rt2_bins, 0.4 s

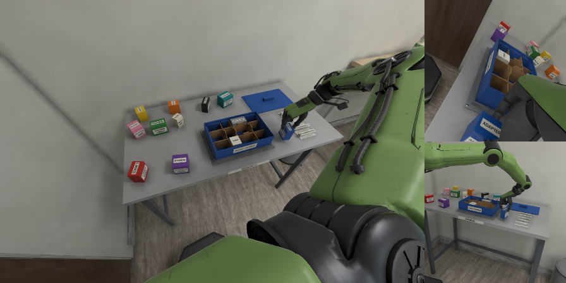R 401 -543 85, -1 0 -100, 32 95 0, 18, tips 15 23 125, 15 68 125, 7 44 67, -10 41 60. Base. Head -25 52. Camera 118 -33 586, 56 -26 -79, -42 -91 0

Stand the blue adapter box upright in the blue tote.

0 128 128 163 128 128 128 248 128 128 128 128 128 128 128 128 128 128 128 128 128 128 128 128 128
